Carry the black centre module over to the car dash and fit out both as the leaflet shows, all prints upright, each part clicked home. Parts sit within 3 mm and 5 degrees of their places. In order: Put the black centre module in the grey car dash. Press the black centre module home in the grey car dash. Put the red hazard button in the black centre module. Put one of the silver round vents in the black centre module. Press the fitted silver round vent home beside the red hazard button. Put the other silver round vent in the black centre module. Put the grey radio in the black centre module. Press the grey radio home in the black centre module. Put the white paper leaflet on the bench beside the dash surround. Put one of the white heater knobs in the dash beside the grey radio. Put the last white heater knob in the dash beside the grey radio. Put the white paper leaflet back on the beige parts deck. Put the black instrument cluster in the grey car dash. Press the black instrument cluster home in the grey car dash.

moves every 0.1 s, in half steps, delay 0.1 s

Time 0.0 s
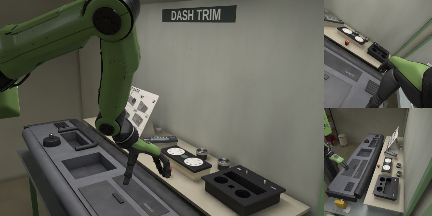C516 R488612447500600500587500550096t515488623i521606624m504606625r487607622e475499399

hold
B502500504
B509500515
B518500531
R506502506 B526501546
R507504510 B532502558
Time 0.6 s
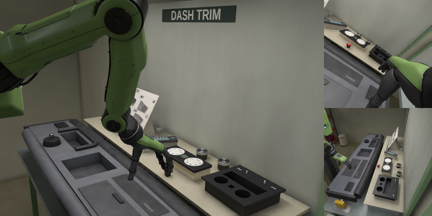C516 R493611460500600501582500557096t515488623i521606624m504606625r487607622e485499412

B538502567
R500500506 B541503570
B542503572
B540503570
B537502564
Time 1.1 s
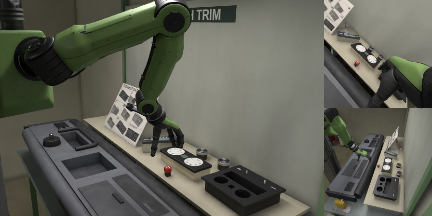C516 R504612502500600500567500575096t515488623i521606624m504606625r487607622e504499449

B532502555
B526501544
B518501531
R497498494 B508501515
R500498492
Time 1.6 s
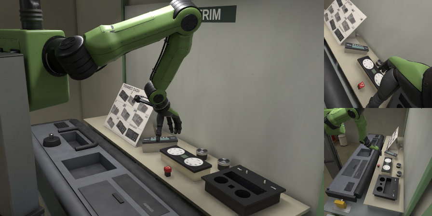C516 R505612534500600499553501585096t515488623i521606624m504606625r487607622e515499487

R499496490
hold
hold
hold
R523502506503506503500t500505501i500495501m500495500r500495500 B500500500
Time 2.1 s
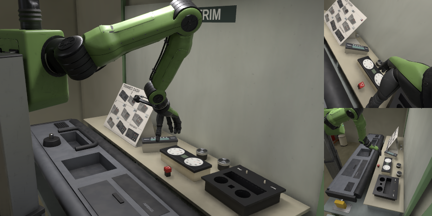C516 R505612533500600500553500585096t515488623i521606624m504606625r487607622e516499485

R544504505507510507500
R568504504511514511500i500496501m500495500r500495500
R586502506513518513500t500507501i500496501m500499500
R599500504513518513500t500501500i500499500m500499500
R603496500513518513500
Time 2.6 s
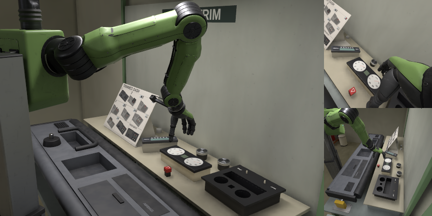C516 R523612535491599510564498577089t515496625i521598626m504601625r488601622e518505470

R602492493513516513500m500499500
R601486486511514511500
R601482480508510509500
R599480476507510507500
R597476473506510506500
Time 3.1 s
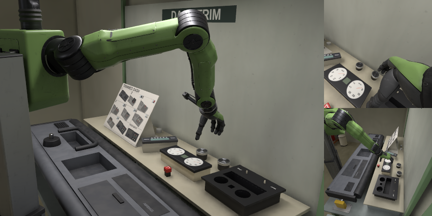C516 R550609531482596521573498569091t515494624i521600625m504600625r488601622e519510459

R594472470503508506500
R591468467500506503500
R588466462499508501500
R587464460497508500500
R583462459494508497500
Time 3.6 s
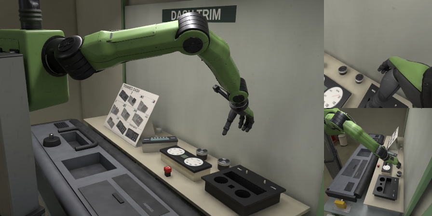C516 R575600521481595523577500563091t515494624i521600625m504600625r488601622e519511459

R577460459493506496500
R570462460493508496500
R556468468493506496500
R540476478493504496500
R520488489
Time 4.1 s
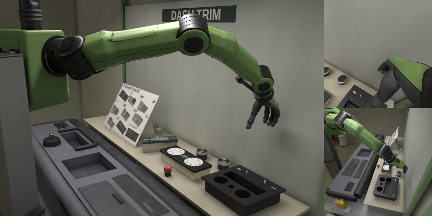C516 R591592512485597519581501559091t515494624i521600625m504600625r488601622e520512462

R507496499499502499500
hold
R500500500
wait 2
R500502500
R500510500e500510500
R499522501e500524500
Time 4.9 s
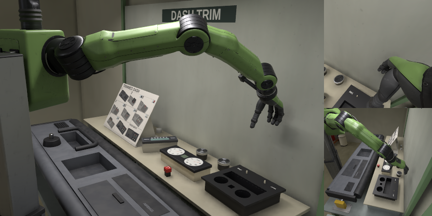C516 R592591511486597518581501558091t515494624i521600625m504600625r488601622e520513463

R500534500e500536500
R500544500e500542500
R500554500e500546500
R500554500e500546500
R501550501e500546500
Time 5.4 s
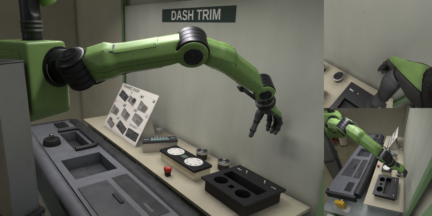C516 R592601511486597518581501558091t515494624i521600625m504600625r488601622e520522463

R501546501e500544500
R501546501e500544500
R501546501e500544500
R501548501e500544500
R501546501e500544500
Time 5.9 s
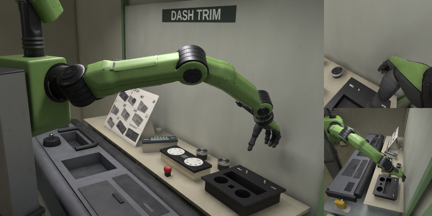C516 R592614511486597517582501558091t515494624i521600625m504600625r488601622e520534463

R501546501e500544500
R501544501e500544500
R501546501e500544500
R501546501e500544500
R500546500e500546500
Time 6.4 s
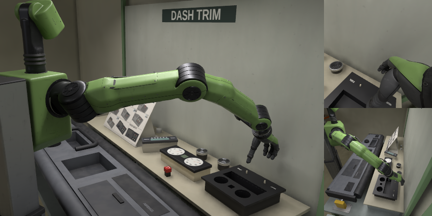C516 R592628511486597517582501558091t515494624i521600625m504600625r488601622e520549463

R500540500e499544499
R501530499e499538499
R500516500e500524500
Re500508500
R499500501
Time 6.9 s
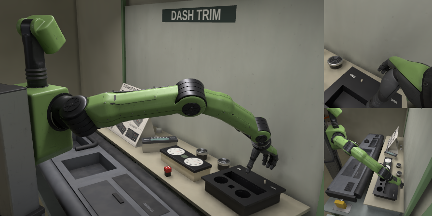C516 R592636511485597518581501558091t515494624i521600625m504600625r488601622e520557463

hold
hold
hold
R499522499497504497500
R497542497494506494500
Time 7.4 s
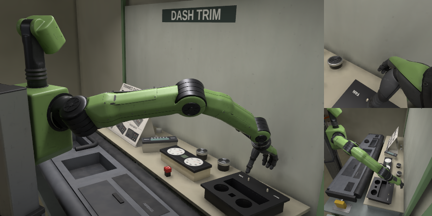C516 R592636511486597518581501558091t515494624i521600625m504600625r488601622e520557463

R497552500492508494500
R499548501490508493500
R499538501493506493500
R499522501496504496500
R494524497
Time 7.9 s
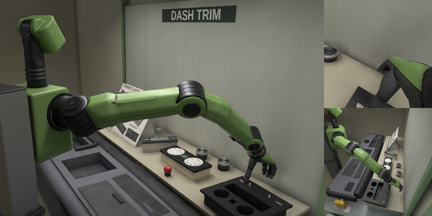C516 R593645511493599511585500552094t514491623i521600625m504600625r488601622e521559468

Rt501503501
Rt502504502
R493520493503500497500t502506502
Rt502507502
Rt502507502
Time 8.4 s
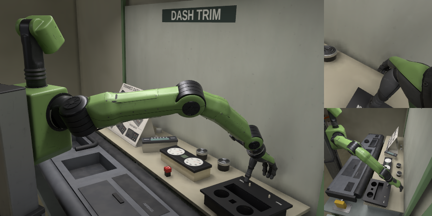C516 R593646511491599509585503552095t514490624i521600625m504600625r488601622e521560470

Rt502508502
R492510494t502508502e499490476
R492492494t502509502e499474476
R493472496e499458476
R496454499e499450482
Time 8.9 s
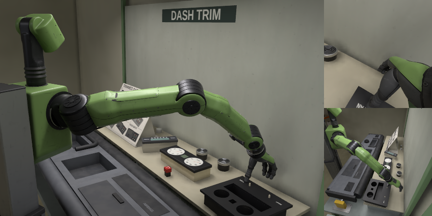C516 R592645511491599510585503552089t516496625i521600625m504600625r488601622e521555468

R496452499t500498499e499452490
R497464500t499495499e500464494
R500484500e500482497
hold
hold
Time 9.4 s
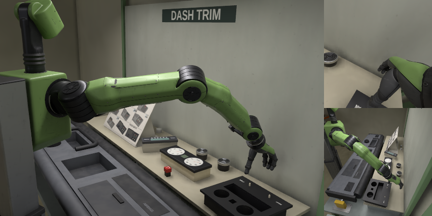C516 R592636511493599511586500552090t516494625i521600625m504600625r488601622e521548467

hold
hold
R497498486500498503500
R498498466503496506500
R495498446504494510500
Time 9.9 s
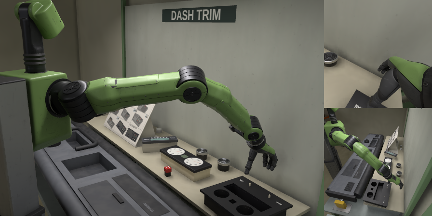C516 R592636509492599511585501553091t515494625i521600625m504600625r488601622e521548464

R494498433504492510500
R494498431506492509500
R493498435506494509500
R494498448506494509500
R495500457506496506500
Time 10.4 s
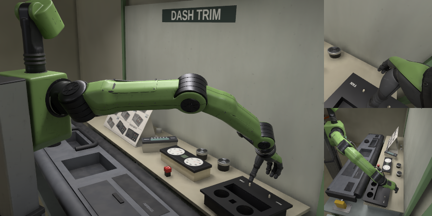C516 R590636492482597515581505558091t515494625i521600625m504600625r488601622e519553452

R498500472503496503500
R497498483501498501500
hold
R497500497
hold
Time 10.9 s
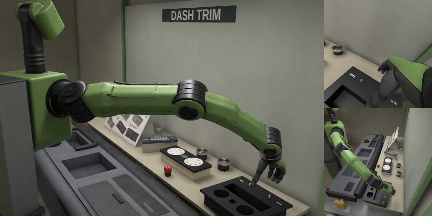C516 R590636486480596518580506560091t515494625i521600625m504600625r488601622e519555449

hold
hold
R494516500500504497500
R492532500499506496500
R492538500497508491500
R494538500496510490500
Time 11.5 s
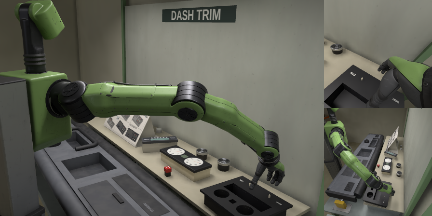C516 R589640486482597518581504558091t515494625i521600625m504600625r488601622e518556447

R496534501494510491500
R497528500494508491500
R499518501496504493500
R499512501497502494500
hold
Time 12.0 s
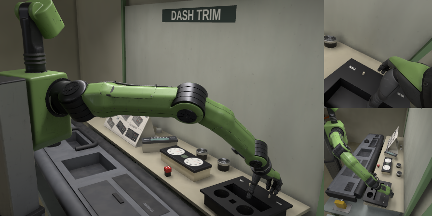C516 R588648486490598515585501552091t515494625i521600625m504600625r488601622e518557446

R500502500
hold
R500500500
hold
hold
Rt500507500i500492500m500492500r500492500
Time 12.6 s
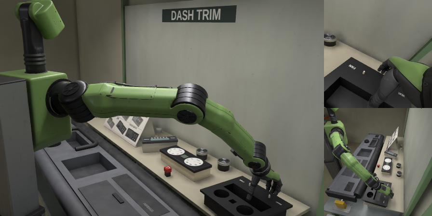C516 R588648486492599514585500552091t515494625i521600625m504600625r488601622e518557446

Rt500511500i500488500m500488500r500488500
Rt500510500i500489500m500488500r500488500
Rt500509499i500489500m500488500r500488500
Rt499510500i500501500m500499500r500495500
Rt500515500i500493500m500497500r500498500
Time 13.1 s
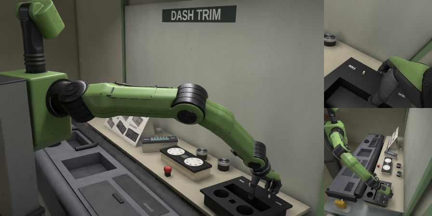C516 R588649486492599514585500552068t516504624i521587626m504587626r487586622e518557446

Rt501533497i500484499m500493499r500497500
Rt503546490i499474497m500487498r500494500
R501494501500498500500i499474497
R503482503500490503500t503546488i499472496m500485497
R500468506501482504500r501493499
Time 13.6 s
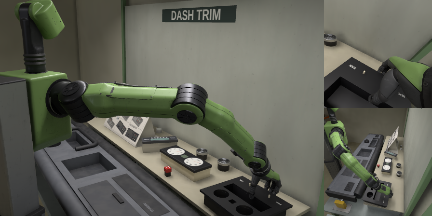C516 R588648486491599514584500554065t516507625i521587625m504587625r487587622e518557446

R497456508501474504500
R491454511500470503500r501493500
R488450517497466503500t502543489i500472496m501488498r500494500
R484454521496464501500t503537493i500476498m501491499
R480460525494464503500t503530495i500480498m501494499
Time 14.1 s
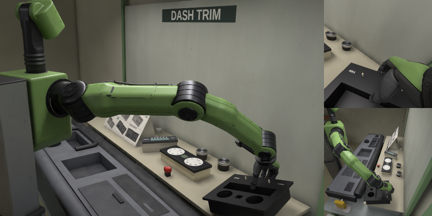C516 R586638489485598511567501574063t513508625i521588625m504584625r488582621e518555447

R474466525494466503500t504525497i499483499m501495500r500498500
R473468526496466501500t505519498i499486500m500497500r500499500
R471468528494466500500t505517499i499487500m500498500r500501500
R468470528494464500500t504524497i499481499m500496499r499500500
R467472529496464501500t504536494i499474498m500493499r500499500
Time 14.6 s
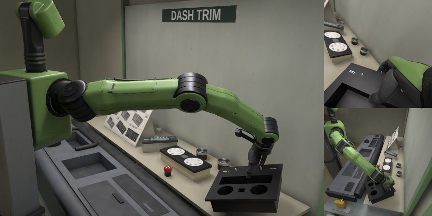C516 R579629497483599502537504593047t517520624i521580625m504582625r487581621e519549454

R464482529499464501500t498494500i501500500m500498500r500499500
R466484528499466501500i500510501
R473486524500472503500m500502501
R484492512i500504500
R496498504500496500500
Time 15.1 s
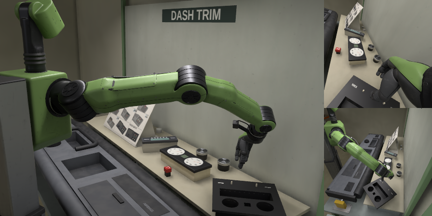C516 R572626503483598497512505599051t515514624i521580625m504581625r487581621e520547458

R499498499
hold
hold
R500500500500500500500
B498500507
B494500522
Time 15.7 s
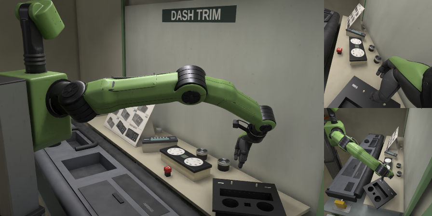C516 R572625503483598497511505599052t515514624i521581625m504581625r487581621e520546458

R497498503 B489500540
B486499555
R496498504 B484499562
B484499560
B486499550
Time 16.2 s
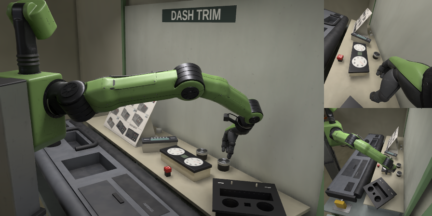C516 R562625528483598494494505600052t515514624i521581625m504581625r487581621e518546477

R501500499 B491500535
R501500499 B496500516
R503500497
hold
hold
